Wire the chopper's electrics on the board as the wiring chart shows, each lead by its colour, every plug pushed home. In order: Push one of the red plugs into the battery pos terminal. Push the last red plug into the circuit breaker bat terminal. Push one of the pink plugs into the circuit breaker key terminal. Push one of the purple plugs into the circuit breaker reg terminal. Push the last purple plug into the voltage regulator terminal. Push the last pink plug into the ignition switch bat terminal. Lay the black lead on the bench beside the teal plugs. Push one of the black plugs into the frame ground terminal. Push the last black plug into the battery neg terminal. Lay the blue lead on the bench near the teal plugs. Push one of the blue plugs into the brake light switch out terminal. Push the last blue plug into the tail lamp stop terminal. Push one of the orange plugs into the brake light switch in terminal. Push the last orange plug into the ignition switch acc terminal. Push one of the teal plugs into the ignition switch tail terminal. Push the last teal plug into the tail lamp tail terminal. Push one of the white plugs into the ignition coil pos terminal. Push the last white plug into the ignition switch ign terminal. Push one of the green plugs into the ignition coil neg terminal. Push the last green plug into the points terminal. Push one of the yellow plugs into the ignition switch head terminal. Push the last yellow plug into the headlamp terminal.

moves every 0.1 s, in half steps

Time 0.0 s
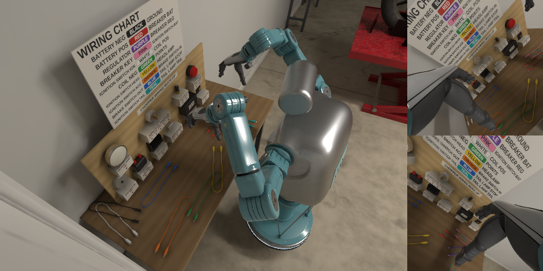C551 R520661460500600500419500559096t515488623i521606624m504606625e580645497 L491660386500600500581500441096t515512623i521394624m504394625e527655316

hold
B501504502
B505515507
B509530513
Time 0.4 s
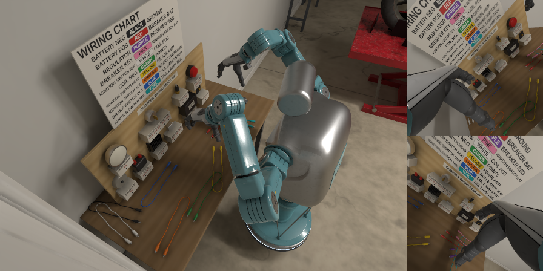C551 R518661458500600500419500558096t515488623i521606624m504606625e577645496 L490659385500600500581500442096t515512623i521394624m504394625e526655314

B513543518
B515551522
B516553523
B516551522
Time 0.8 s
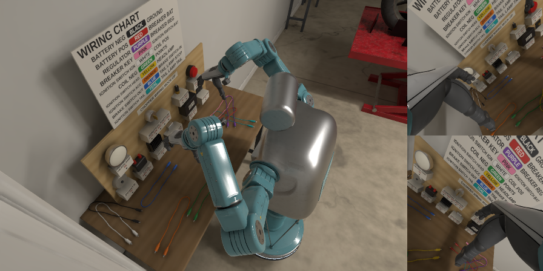C551 R494661435500600500415500552096t515488623i521606624m504606625e554645480 L471660360500600500585500448096t515512623i521394624m504394625e515655295

B514545519
B510534515
B505519509
hold
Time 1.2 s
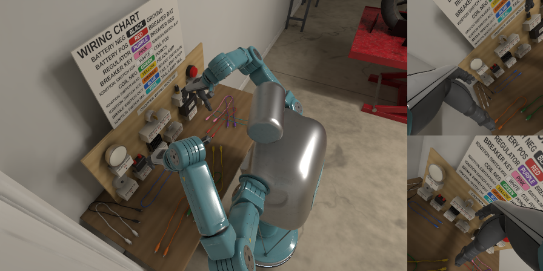C551 R482661422500600500413500549096t515488623i521606624m504606625e538645467 L462660346500600500587500451096t515512623i521394624m504394625e507655281

hold
hold
hold
hold
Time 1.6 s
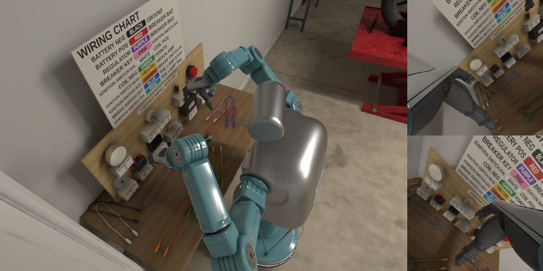C551 R483661423500600500413500549096t515488623i521606624m504606625e538645468 L463660347500600500587500451096t515512623i521394624m504394625e508655282

hold
hold
hold
Ri498500500m500487500
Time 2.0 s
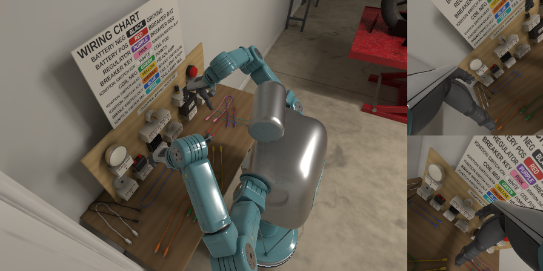C551 R483661423500600500413500549096t515488623i521606624m504606625e538645468 L463660347500600500587500451096t515512623i521394624m504394625e508655282

Ri496500500m500461491
Ri495500500m501444468
Rm502456454
Ri498500500m502479461
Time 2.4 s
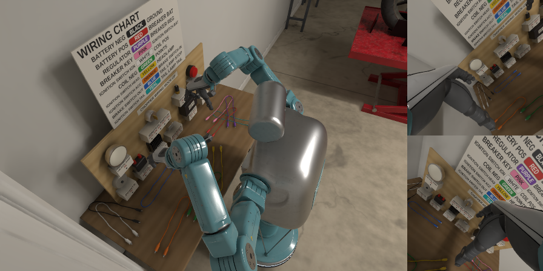C551 R483661423500600500413500549072t515488623i516604624m505546586e538645468 L463660347500600500587500451096t515512623i521394624m504394625e508655282

hold
hold
hold
R503508514499500502500t500504501i500496501e512498519
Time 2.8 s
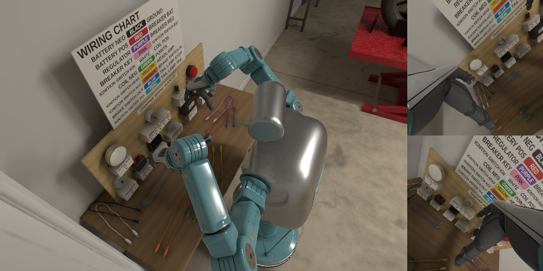C551 R483661424500600500413500549071t515488623i516605624m506543575e538645468 L463660347500600500587500451096t515512623i521394624m504394625e508655282

R505518529496500502500t500510501i500490501
R510530544492502505500t500512501i500488501
R511540554492502505500t500513500i500487500
R515550563490502505500t500512500i500487500
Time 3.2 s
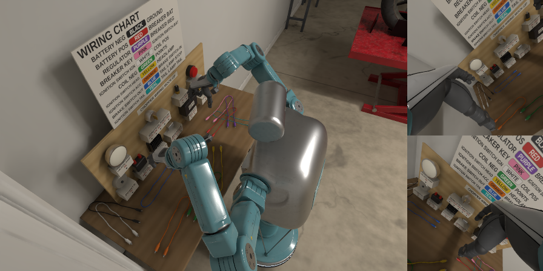C551 R485668433496600495413499550048t515503624i516589625m506543575e542648479 L463660347500600500587500451096t515512623i521394624m504394625e508655282

R519556568489502507500t500512500i500487500
R519560568489502507500t500513500i500487500
R514564565489502507500t500512500i500488500
R512568564487504506500t500510500i500495500
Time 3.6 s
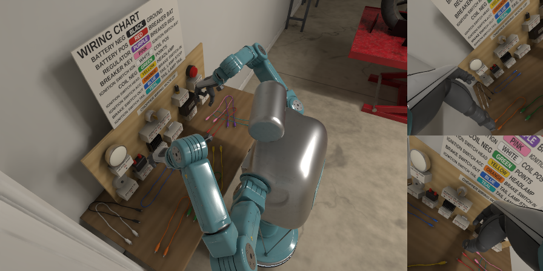C551 R488682447490599486414499551025t515518624i516573625m506543575e549660497 L463660347500600500587500451096t515512623i521394624m504394625e508655281

R512570564487504506500t500507500i500496500
R510570563489502507500t500506499i500491499m500500499
R507570561489502507500t500499500i500499500m499500500
R509572557488504509500t500505499i500495499m500500499
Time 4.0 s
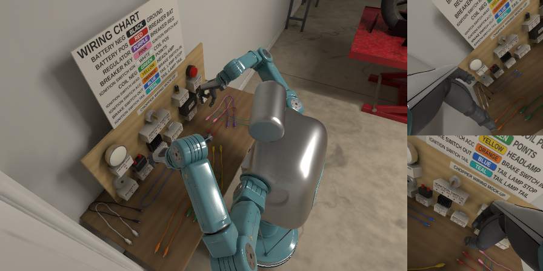C551 R490696460485596478415499553018t515523624i516569625m506543574e559674511 L463660347500600500587500451096t515512623i521394624m504394625e508655281

R510576556488504509500t500499500i500503500m500500501
R509578553488502509500
R507578554488502509500t500498501e576558526
R506580551488502509500
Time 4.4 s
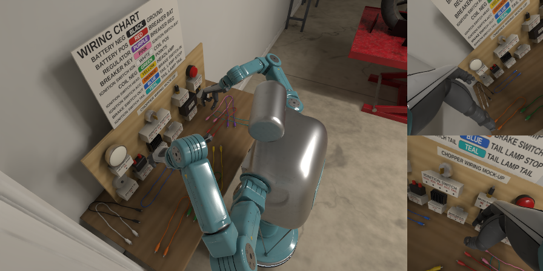C551 R491713471478593469417498555019t515523624i516570625m506543575e574688519 L463660347500600500587500451096t515512623i521394624m504394625e508655281

R508582547488504509500
R503586540486504508500m500500499
R499586535486504508500
R497588531488502509500
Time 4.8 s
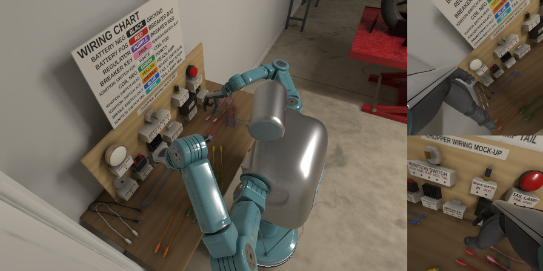C551 R492731479472588461418499557019t515523625i516571625m506543574e588699520 L463660347500600500587500451096t515512623i521394624m504394625e508654281

R498590529488502509500
R499590525488504509500
R499590521489504507500
R498590518490502508500
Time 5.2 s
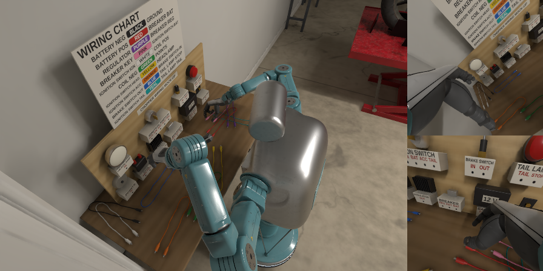C551 R491750484467582454419500559019t515523625i516571625m506543574e595706519 L463660347500600500587500451096t515512623i521394624m504394625e508654281

R497588517491502506500
R496582514491502506500
R496574510492502505500e497524498
R496558507495502504500
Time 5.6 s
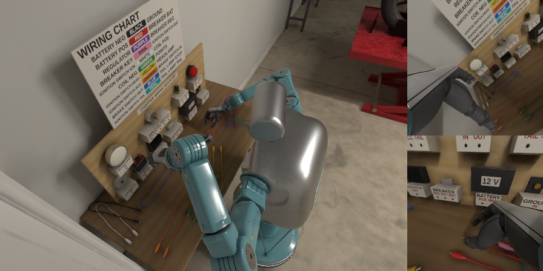C551 R490767486463578449420500559019t515523625i516571625m506543574e596712518 L463660347500600500587500451096t515512623i521394624m504394625e508654281

R496540507496502502500
R497520505
R499506502
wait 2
R500500500
R498502499
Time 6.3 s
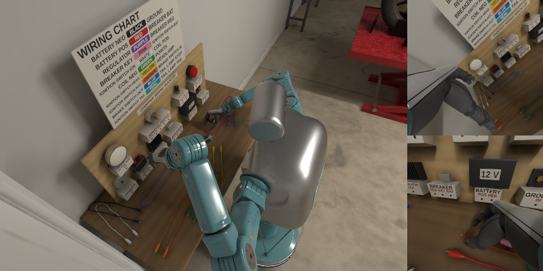C551 R490770487462577449420500560019t515523625i516571625m506543574e595715518 L463660347500600500587500451096t515512623i521394624m504394625e508655282

R497504498
R495506497499500502500
R496506495
R496506495
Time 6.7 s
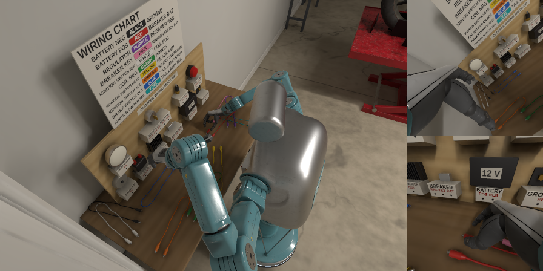C551 R489771486461576448420500560019t515523625i516571625m506543574e594716518 L463660347500600500587500451096t515512623i521394624m504394625e508655282

R496508495
R496508495
R496508495
R498510496500498500500
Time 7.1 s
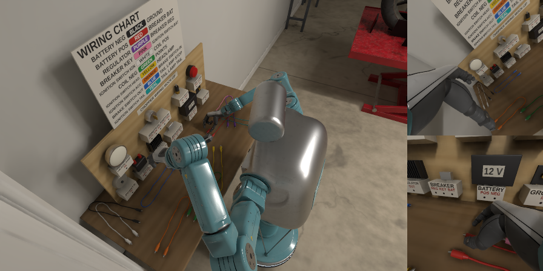C551 R488773485461576448420500560019t515523625i516571625m506543574e593717518 L463660347500600500587500451096t515512623i521394624m504394625e508655282

R498510499
R498510499
R498512499
R500512500
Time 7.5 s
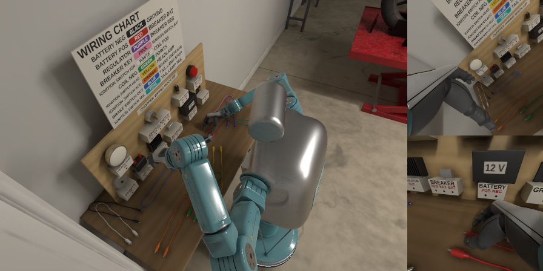C551 R488775485462576448419500559019t515523625i516571625m506543574e592718518 L463660347500600500587500451096t515512623i521394624m504394625e508655282

R500510500
R500510500
R500510500
R502508501
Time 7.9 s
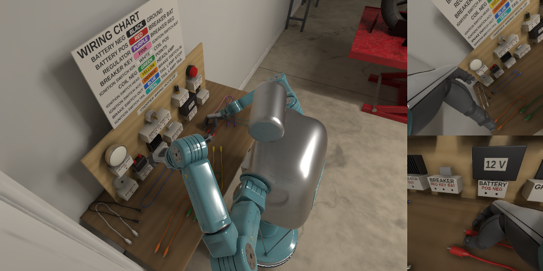C551 R488777485462576448419500559019t516523625i516571625m506543574e592719517 L463660347500600500587500451096t515512623i521394624m504394625e508655282

R500500500
R500498500t498500499
hold
Rt499500500
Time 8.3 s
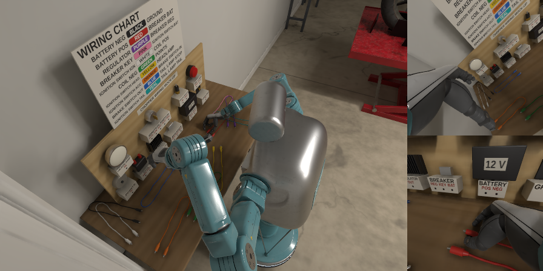C551 R488777485462576448419500559019t515523624i516571625m506543574e592719517 L463660347500600500587500451096t515512623i521394624m504394625e508655282

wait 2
Rt500504500i499497500
R502500501t500505500
Rt500505500
Rt500505500i500497500
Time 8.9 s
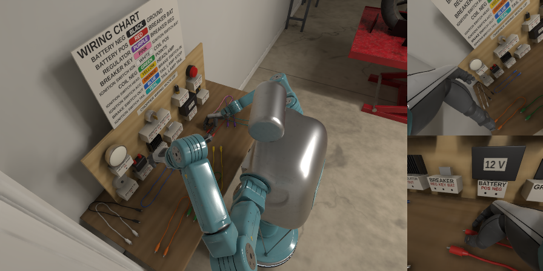C551 R488777485462576448419500559013t515527624i515568625m506543574e592719517 L463660347500600500587500451096t515512623i521394624m504394625e508655282

Rt500504500i500496500
Rt500504500
Rt500504500i500496500
Rt499504500i500496500
